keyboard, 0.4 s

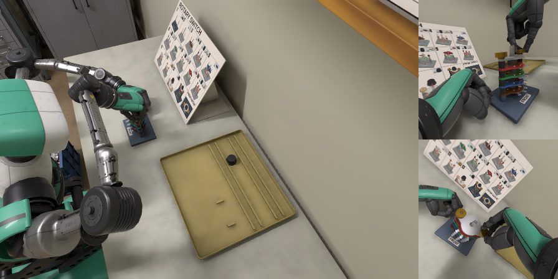R -230 676 565, 0 100 1, 85 -1 53, 3, tips 9 37 124, 28 58 128, 5 52 125, -9 40 60, -21 40 55. L -240 784 668, 39 67 -63, -87 50 0, 0, tips 21 -44 80, 17 -48 125, 6 -44 74, -10 -40 67, -22 -39 60. Base. Camera 806, 2 82 58, 100 -2 0

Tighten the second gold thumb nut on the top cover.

R> e8 x3 ring -1 1 -1 little 0 1 -2 L> f1
